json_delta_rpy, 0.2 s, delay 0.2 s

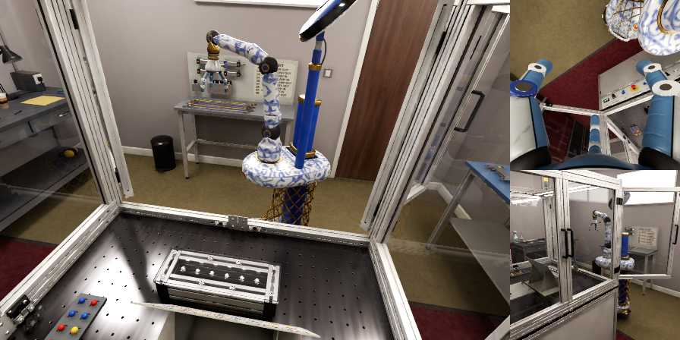R 323 -242 1302, 5 1 -100, 6 100 1, 132, tips 0 -75 147, 64 37 147, -64 36 148. Base. Camera 662 1210 1682, -33 -78 -52, -93 37 5

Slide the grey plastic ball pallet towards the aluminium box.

{"arm": {"position": {"x": 27.2, "y": 23.7, "z": -39.9}, "rotation": {"roll": 0.1, "pitch": -2.6, "yaw": -2.8}, "grip": 0.91, "thumb": {"thumb_x": 0.0, "thumb_y": -5.5, "thumb_z": -1.9}, "index": {"index_x": 9.8, "index_y": 5.4, "index_z": -2.8}, "middle": {"middle_x": -9.8, "middle_y": 5.7, "middle_z": -2.9}}}
